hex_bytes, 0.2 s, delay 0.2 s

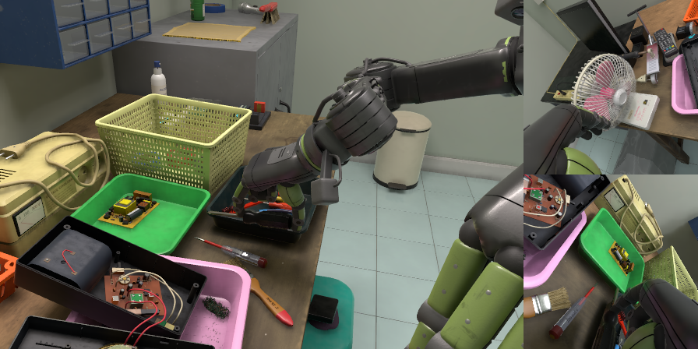R 23 370 553, 2 96 28, -95 -6 29, 50, tips 15 2 125, 15 90 126, 7 45 63, -10 42 56, -22 42 51. L 135 193 171, 0 100 0, 85 0 53, 96, tips 15 12 123, 21 -106 124, 4 -106 125, -13 -107 122, -28 -104 102. Camera 437, 2 47 88, 100 -4 0

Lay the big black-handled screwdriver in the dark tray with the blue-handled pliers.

77980B81B7E983892BA25800800800800800800800800800800800800800800800800800800800800800000800800800800800800800800800800800800800800800
